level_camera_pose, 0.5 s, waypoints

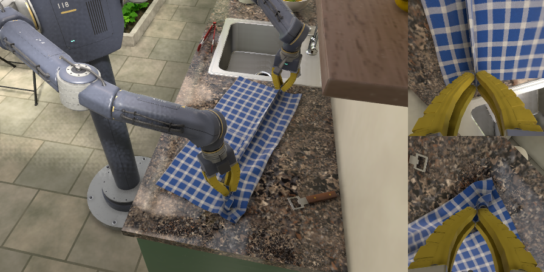R 68 791 522, 27 95 -15, -87 17 -46, 0. L 313 796 1010, 0 100 -1, -88 0 47, 0. Camera 837, 0 73 68, 100 0 0
R517698381527595485413517454000 L578699503500600499412500547000

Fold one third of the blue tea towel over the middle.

R514703381523596487420511441001 L577704505500600500412500547000
